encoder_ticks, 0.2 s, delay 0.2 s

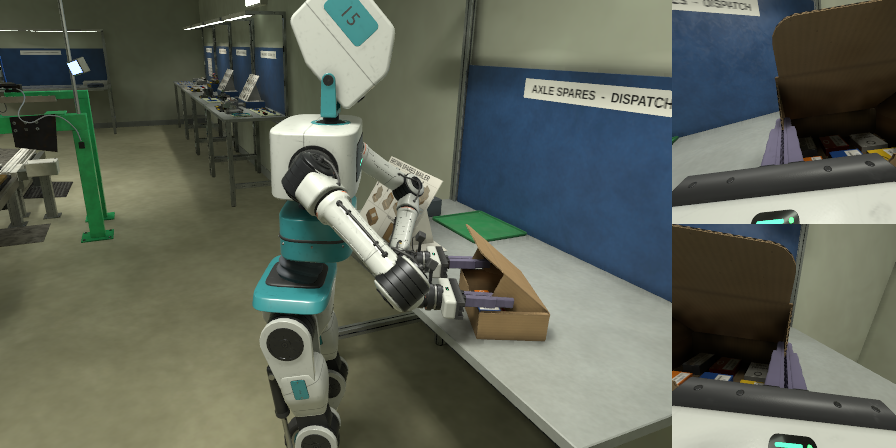R joints 55 37 -115 108 -46 -86 119, 528 -141 104, 100 6 -4, 6 -100 -1, 2. L joints 55 22 -117 102 -40 -102 117, 513 93 103, 100 6 0, 6 -100 0, 2. Torso joints 403. Base. Camera 228 -1276 700, -11 93 -34, 99 11 0
2675,2466,745,3275,1524,1068,3401,2,2672,2293,712,3203,1597,890,3377,2,403,0,0,2048

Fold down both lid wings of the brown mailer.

2662,2457,739,3261,1500,1053,3404,30,2676,2299,718,3218,1611,896,3371,0,403,0,0,2048
